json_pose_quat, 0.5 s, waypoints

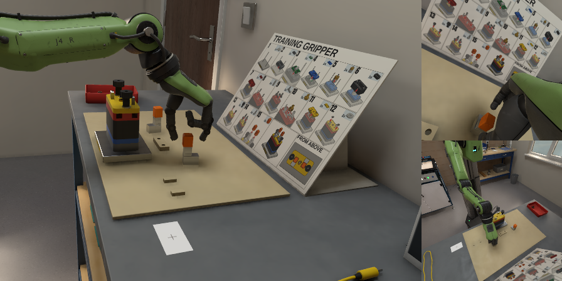R 670 -323 73, 0 2 -100, 90 -43 -1, 28, tips 15 17 124, 15 77 125, 6 43 74, -10 40 66. Base. Camera 258 -916 340, 58 73 -36, 80 -59 9
{"arm": {"position": [0.670, -0.323, 0.073], "rotation": [0.006, -0.846, -0.532, -0.005], "gripper": 0.028, "thumb": [0.015, 0.017, 0.124], "index": [0.015, 0.077, 0.125], "middle": [0.006, 0.043, 0.074], "ring": [-0.010, 0.040, 0.066]}, "base": [0.000, 0.000, 0.000]}

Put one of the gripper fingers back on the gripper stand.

{"arm": {"position": [0.669, -0.323, 0.064], "rotation": [0.005, -0.845, -0.534, -0.006], "gripper": 0.024, "thumb": [0.015, 0.021, 0.124], "index": [0.015, 0.074, 0.125], "ring": [-0.010, 0.040, 0.065]}}
